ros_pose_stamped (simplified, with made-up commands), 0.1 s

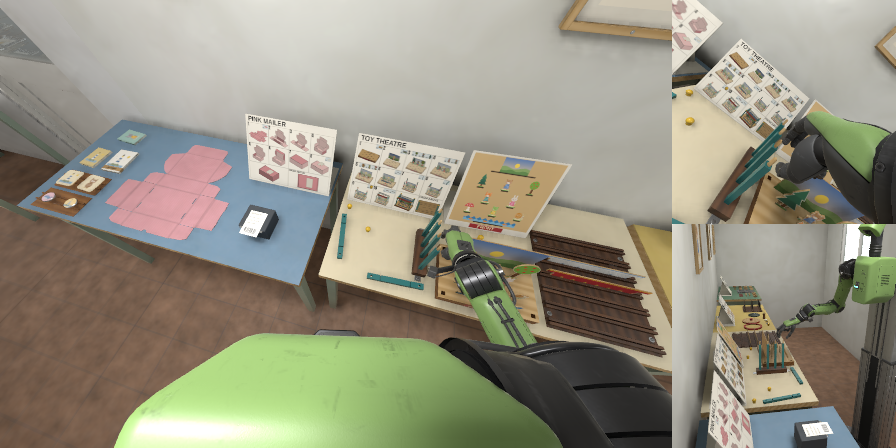R 405 -318 1041, 20 -12 -97, 95 -21 22, 38, tips 15 43 123, 21 93 126, 4 98 125, -9 33 67. Base. Camera 117 2 1667, 51 2 -86, 3 -100 0
pose: {position: {x: 0.4047, y: -0.3176, z: 1.0411}, orientation: {x: 0.777, y: 0.619, z: 0.040, w: 0.108}}
gripper: {position: 0.0379}
thumb: {thumb_x: 0.0155, thumb_y: 0.0429, thumb_z: 0.1230}
index: {index_x: 0.0209, index_y: 0.0932, index_z: 0.1255}
middle: {middle_x: 0.0040, middle_y: 0.0984, middle_z: 0.1251}
ring: {ring_x: -0.0093, ring_y: 0.0329, ring_z: 0.0672}
base: {forward: 0.0000, left: 0.0000, turn_left: 0.000}

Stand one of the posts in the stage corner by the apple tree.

pose: {position: {x: 0.4046, y: -0.3179, z: 1.0272}, orientation: {x: 0.777, y: 0.620, z: 0.040, w: 0.107}}
gripper: {position: 0.0381}
thumb: {thumb_x: 0.0155, thumb_y: 0.0430, thumb_z: 0.1230}
index: {index_x: 0.0209, index_y: 0.0934, index_z: 0.1258}
middle: {middle_x: 0.0041, middle_y: 0.0990, middle_z: 0.1255}
ring: {ring_x: -0.0092, ring_y: 0.0329, ring_z: 0.0672}
